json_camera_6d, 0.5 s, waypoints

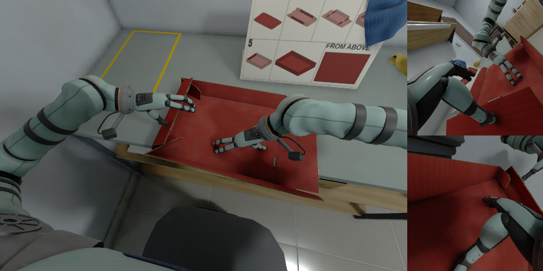R 117 47 490, 6 45 89, -100 1 6, 81, tips 11 -32 88, 23 117 86, -4 124 89. L -70 -53 427, 55 32 77, -83 36 43, 81, tips 13 8 102, 18 -90 104, 3 -89 106. Base. Head 12 48. Camera 1237, -5 -46 -89
{"right": {"position": [0.117, 0.047, 0.490], "rotation": [-0.017, 0.892, -0.451, -0.998, 0.010, 0.057], "gripper": 0.081, "thumb": [0.011, -0.032, 0.088], "index": [0.023, 0.117, 0.086], "middle": [-0.004, 0.124, 0.089]}, "left": {"position": [-0.070, -0.053, 0.427], "rotation": [0.142, 0.874, -0.465, -0.826, 0.363, 0.430], "gripper": 0.081, "thumb": [0.013, 0.008, 0.102], "index": [0.018, -0.090, 0.104], "middle": [0.003, -0.089, 0.106]}, "base": [0.000, 0.000, 0.000], "head": [0.207, 0.838]}

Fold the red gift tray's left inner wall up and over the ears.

{"right": {"position": [0.118, 0.050, 0.497], "rotation": [-0.039, 0.886, -0.462, -0.997, -0.003, 0.079], "gripper": 0.080, "thumb": [0.012, -0.031, 0.089], "index": [0.023, 0.117, 0.086], "middle": [-0.008, 0.110, 0.100]}, "left": {"position": [-0.081, -0.068, 0.419], "rotation": [0.142, 0.874, -0.465, -0.822, 0.366, 0.437], "gripper": 0.081, "thumb": [0.012, 0.005, 0.103], "index": [0.018, -0.090, 0.103], "middle": [0.003, -0.090, 0.105]}, "base": [0.000, 0.000, 0.000], "head": [0.204, 0.838]}
